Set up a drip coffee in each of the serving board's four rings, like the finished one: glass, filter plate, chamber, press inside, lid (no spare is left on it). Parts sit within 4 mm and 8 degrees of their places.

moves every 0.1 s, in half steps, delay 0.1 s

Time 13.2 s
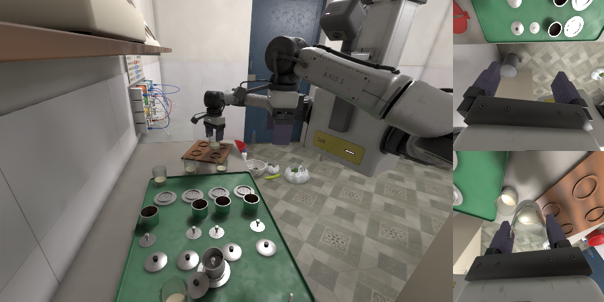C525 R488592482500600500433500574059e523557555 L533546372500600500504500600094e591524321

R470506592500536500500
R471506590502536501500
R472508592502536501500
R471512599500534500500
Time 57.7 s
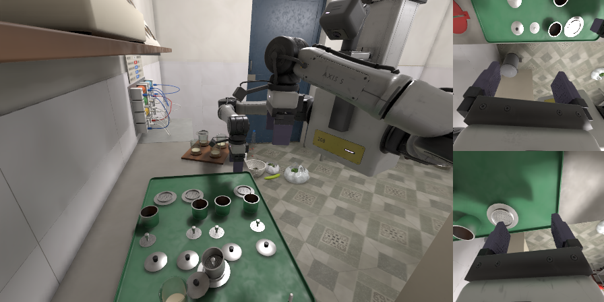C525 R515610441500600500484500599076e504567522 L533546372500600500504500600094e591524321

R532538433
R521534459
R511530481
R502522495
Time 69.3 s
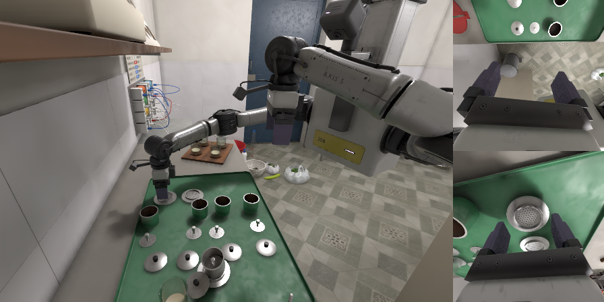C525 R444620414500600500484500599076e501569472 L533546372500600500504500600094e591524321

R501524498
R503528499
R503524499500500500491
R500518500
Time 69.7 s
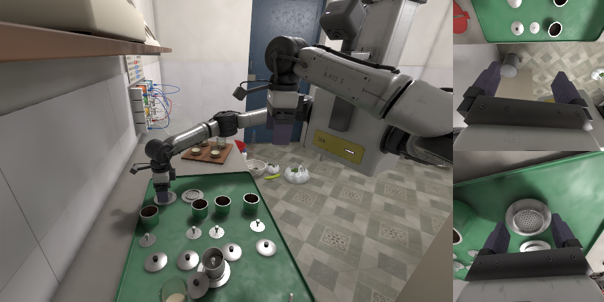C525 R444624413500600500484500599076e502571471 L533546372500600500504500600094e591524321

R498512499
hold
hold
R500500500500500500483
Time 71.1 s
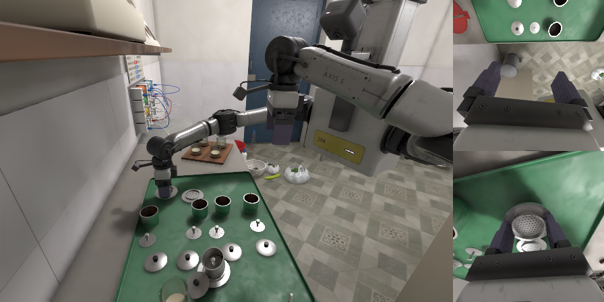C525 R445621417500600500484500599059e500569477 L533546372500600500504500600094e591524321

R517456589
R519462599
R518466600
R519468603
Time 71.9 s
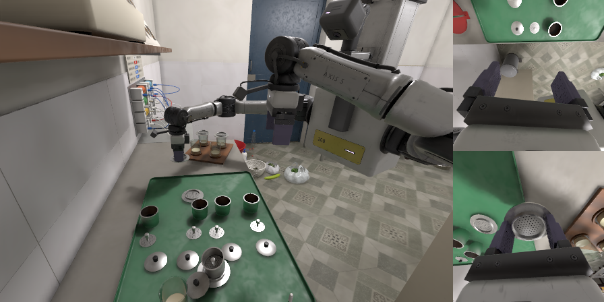C525 R452604458499600500484500599059e503563521 L533546372500600500504500600094e591524321

R520478606
R519480605
R520480606
R522484607
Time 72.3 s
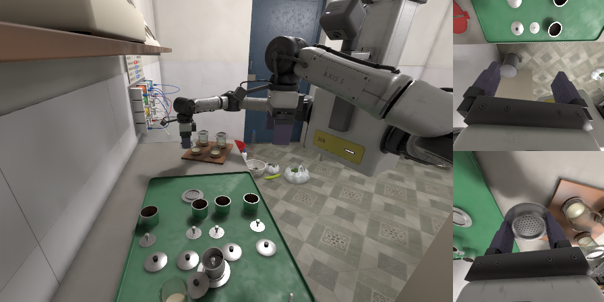C525 R456599481500600500484500599059e512560540 L533546372500600500504500600094e591524321

R521490604
R517498593
R514506576
R509518548
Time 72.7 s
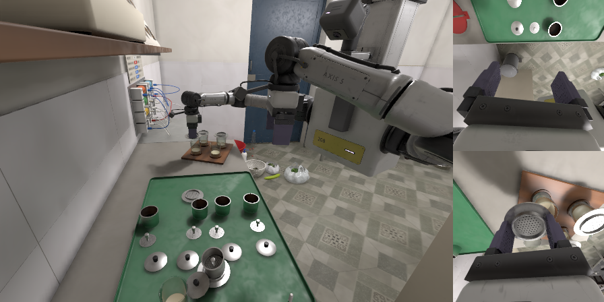C525 R460597504500600500484500599059e523558555 L533546372500600500504500600094e591524321

R505524524
R500522509
R499514502
R498506499
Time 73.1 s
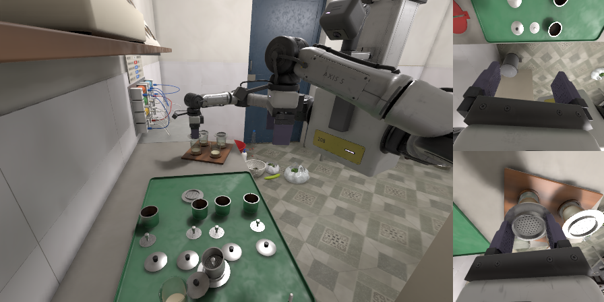C525 R462601511500600500484500599059e527559559 L533546372500600500504500600094e591524321

hold
hold
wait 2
R500502500
R502506501
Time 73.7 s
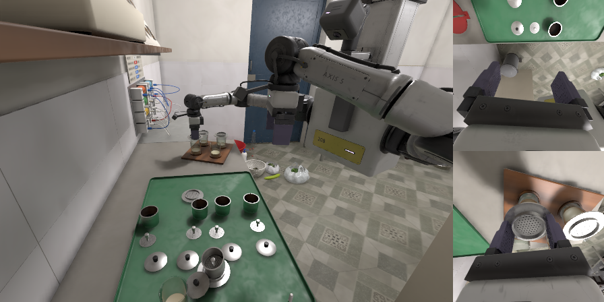C525 R461602511500600500484500599059e527559559 L533546372500600500504500600094e591524321

R502510501
R500510500
R499510502
R499512502
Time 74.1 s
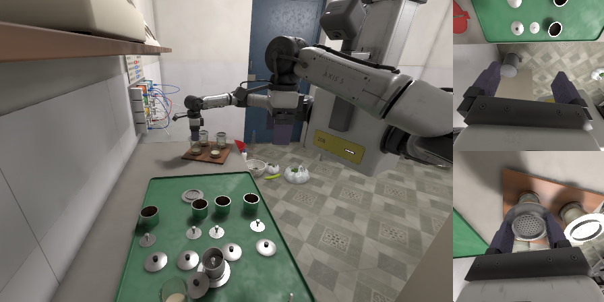C525 R462604511500600500484500599059e527559559 L533546372500600500504500600094e591524321

R500512500
R500510500
R500510500
R500510500
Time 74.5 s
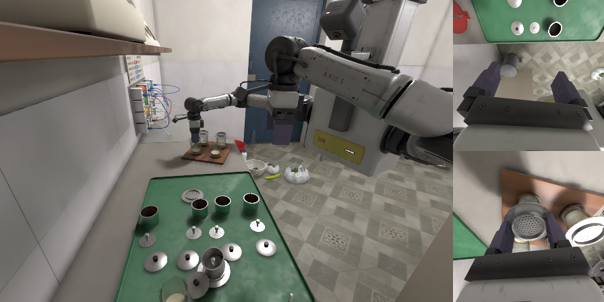C525 R462606511500600500484500599059e527560559 L533546372500600500504500600094e591524321

R502508501
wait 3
R501504498500500500514
R500504500500500500513
hold
hold
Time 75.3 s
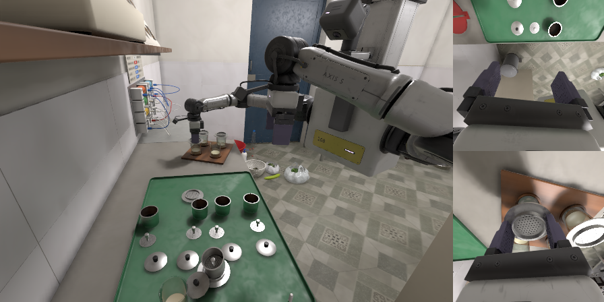C525 R462607511500600500484500599059e527560559 L533546372500600500504500600094e591524321

hold
hold
hold
hold
R501478498
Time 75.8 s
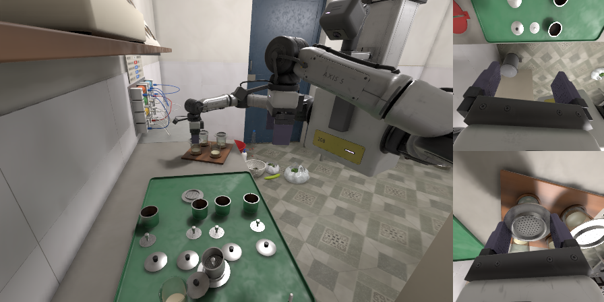C525 R462608511500600500484500599072e527560559 L533546372500600500504500600094e591524321

R502460496
R502458486
R503470469e485488489
R506484439
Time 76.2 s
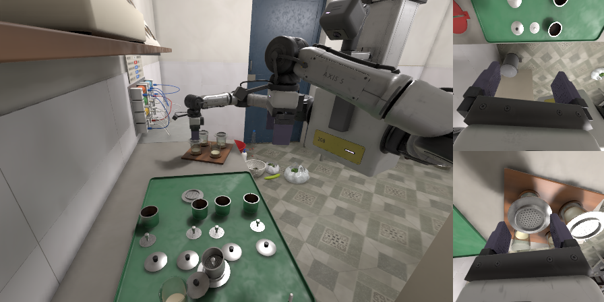C525 R462601510500600500484500599072e527559559 L533546372500600500504500600094e591524321

R508492414500500500504
R510502399
R508508394
R507512391
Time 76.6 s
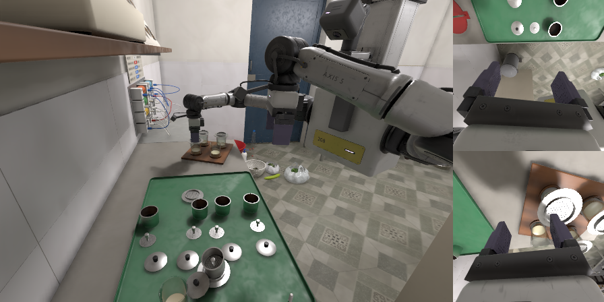C525 R464599493500600500484500599072e520559552 L533546372500600500504500600094e591524321

R507516391
R506516393
R507514396
R507514396
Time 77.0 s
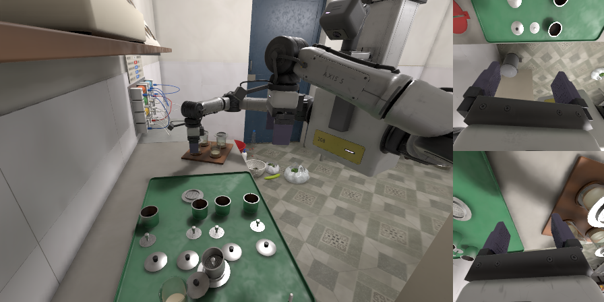C525 R466602469500600500484500599076e510562537 L533546372500600500504500600094e591524321

R506518393e465504421
R506520393e468504415
R507522396
R508526399
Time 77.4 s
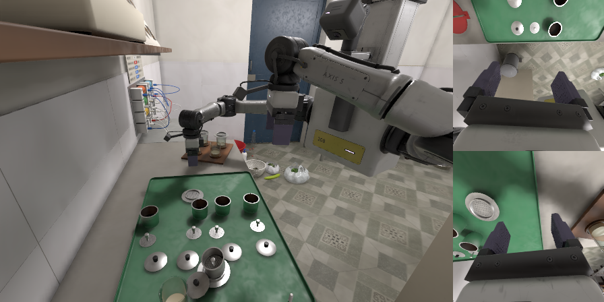C525 R467606446500600500484500599076e503563519 L533546372500600500504500600094e591524321

R510532399
R509536412
R506540428
R503538455
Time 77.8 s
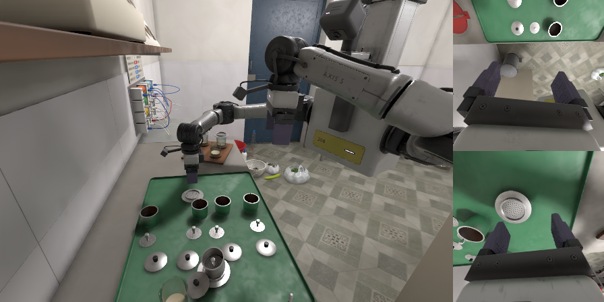C525 R470613424500600500484500599076e499567500 L533546372500600500504500600094e591524321

R501534478
R501524494
R501514498
hold
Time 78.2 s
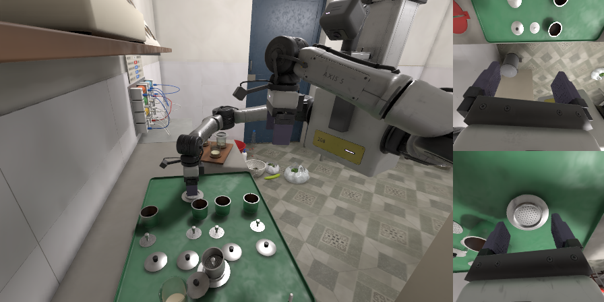C525 R470620418500600500484500599076e499571494 L533546372500600500504500600094e591524321

hold
hold
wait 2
R498512499
R498524499
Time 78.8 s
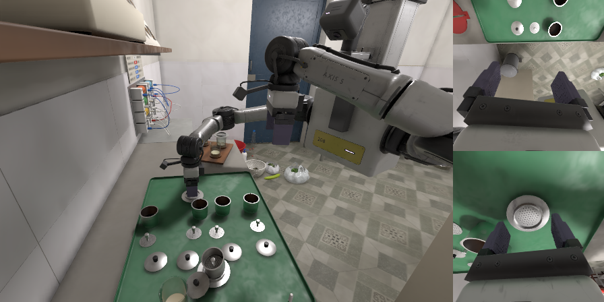C525 R470621418500600500484500599076e499571494 L533546372500600500504500600094e591524321

R500528500
R500524500500500500491
R500518500
R500510500
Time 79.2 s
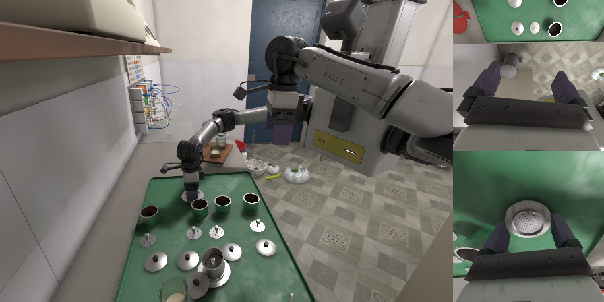C525 R470625418500600500484500599076e500573493 L533546372500600500504500600094e591524321

R500504500
hold
R500500500500500500483
hold
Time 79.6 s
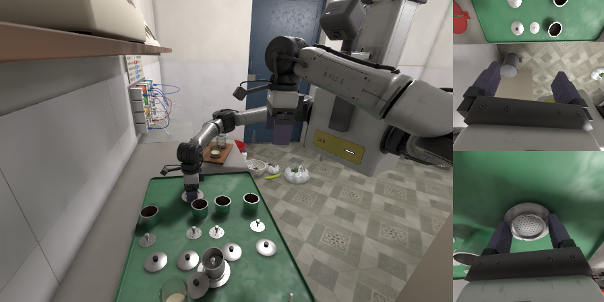C525 R470627418500600500484500599067e500574493 L533546372500600500504500600094e591524321

hold
hold
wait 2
R501480507
R503462517
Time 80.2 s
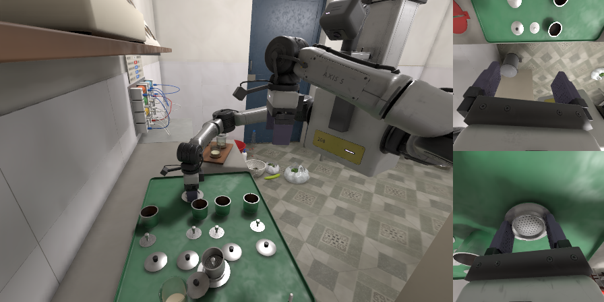C525 R470627418500600500484500599059e500574493 L533546372500600500504500600094e591524321

R508450536
R512450556
R517450574
R521454586
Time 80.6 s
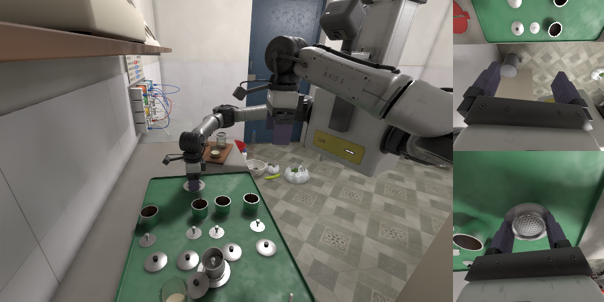C525 R472618425499600500484500599059e500570502 L533546372500600500504500600094e591524321

R523460596
R523462600
R524466603
R524468603
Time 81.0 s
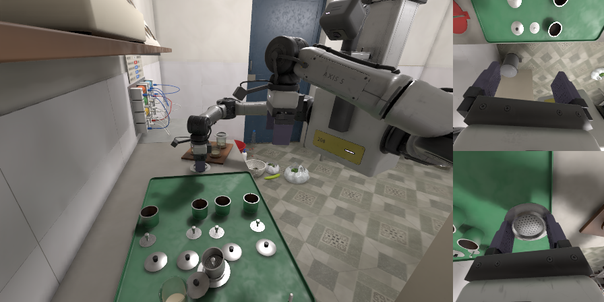C525 R476608445499600500484500599059e504565522 L533546372500600500504500600094e591524321

R524470607
R523474609501500498500
R525476610
R525478610
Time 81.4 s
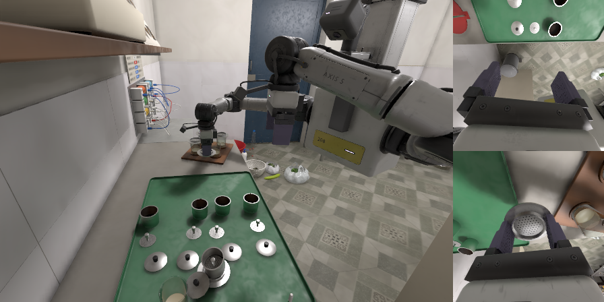C525 R481602468500600500484500599059e514561543 L533546372500600500504500600094e591524321

R528480609
R527484606
R524494594
R518506576
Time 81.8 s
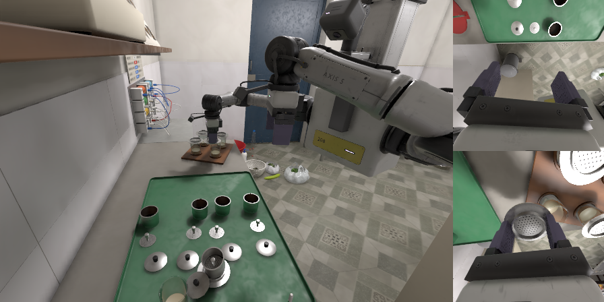C525 R486597492500600500484500599059e529558561 L533546372500600500504500600094e591524321

R511518549
R506524525
R501520507
R499512502
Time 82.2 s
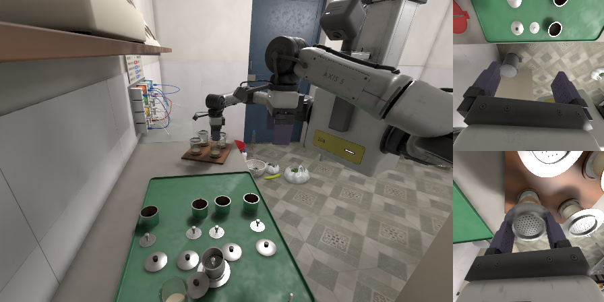C525 R489600504500600500484500599059e539556569 L533546372500600500504500600094e591524321

R498506499
hold
hold
R500500500
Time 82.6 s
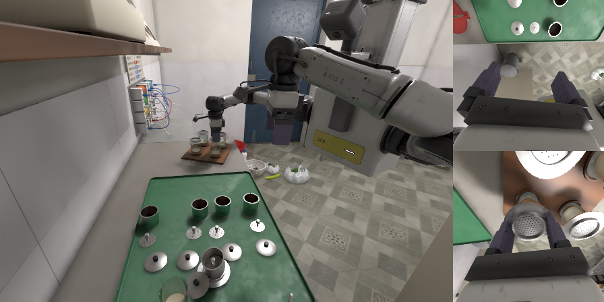C525 R489602504500600500484500599059e539556569 L533546372500600500504500600094e591524321

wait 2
R500502500
R500506500
R500510500
R500510500
R500508500
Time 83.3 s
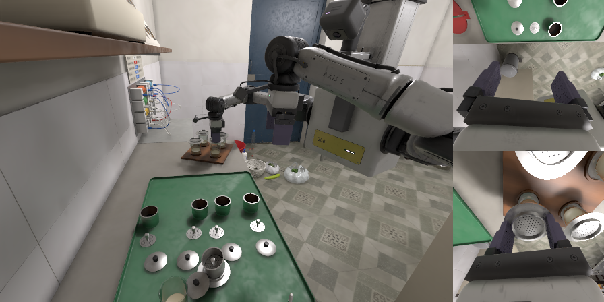C525 R489603504500600500484500599059e539557569 L533546372500600500504500600094e591524321

R500508500
R500510500
R501510498
R501510498
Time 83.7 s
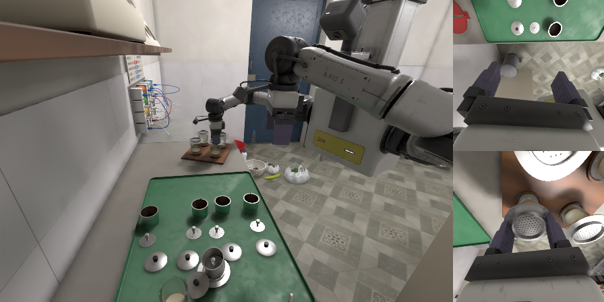C525 R489605504500600500484500599059e539557569 L533546372500600500504500600094e591524321

R500510500
R499508502
hold
R500502500
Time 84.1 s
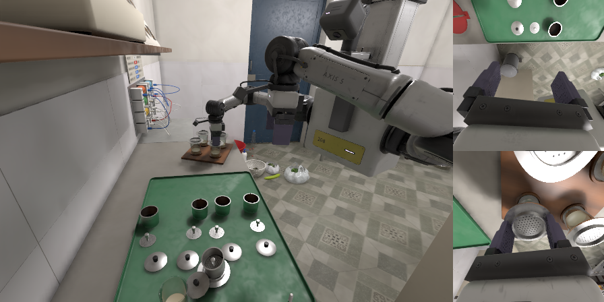C525 R489607504500600500484500599059e538557569 L533546372500600500504500600094e591524321

hold
hold
hold
R500502500500500500514
R500502500500500500513
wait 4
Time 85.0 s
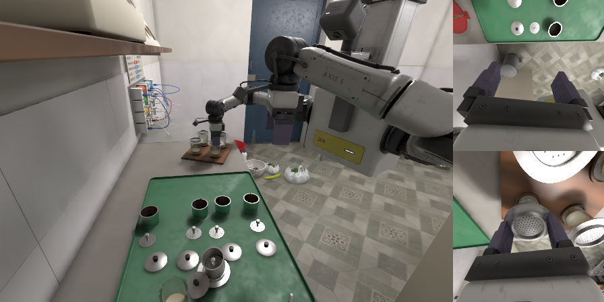C525 R489608504500600500484500599068e538557569 L533546372500600500504500600094e591524321

hold
hold
R499480497
R500462496
R501454487
